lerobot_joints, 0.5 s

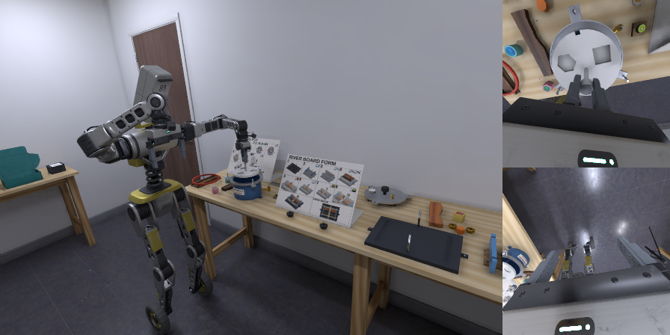R joints 111 31 -80 70 -79 115 -137, 499 -199 437, 0 0 -100, 0 -100 0, 110. L joints 91 95 -88 121 -89 92 -90, 311 414 226, 0 0 -100, 90 -44 0, 21. Torso joints 468. Base. Camera 1325 -703 699, -62 71 -33, 77 63 -9
{"right_j1.pos": 110.9, "right_j2.pos": 31.4, "right_j3.pos": -80.1, "right_j4.pos": 70.2, "right_j5.pos": -79.2, "right_j6.pos": 115.3, "right_j7.pos": -137.2, "right_grip.pos": 100, "left_j1.pos": 91.0, "left_j2.pos": 95.2, "left_j3.pos": -88.4, "left_j4.pos": 120.9, "left_j5.pos": -88.9, "left_j6.pos": 92.3, "left_j7.pos": -90.4, "left_grip.pos": 19, "t1.pos": 468.0, "forward.pos": 0.0, "left.pos": 0.0, "turn_left.pos": 0.0}

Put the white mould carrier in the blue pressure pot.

{"right_j1.pos": 110.9, "right_j2.pos": 31.5, "right_j3.pos": -80.1, "right_j4.pos": 70.2, "right_j5.pos": -79.2, "right_j6.pos": 115.3, "right_j7.pos": -137.2, "right_grip.pos": 100, "left_j1.pos": 88.9, "left_j2.pos": 95.2, "left_j3.pos": -90.0, "left_j4.pos": 121.5, "left_j5.pos": -90.6, "left_j6.pos": 88.9, "left_j7.pos": -89.9, "left_grip.pos": 0, "t1.pos": 468.1, "forward.pos": 0.2, "left.pos": 0.0, "turn_left.pos": 0.0}
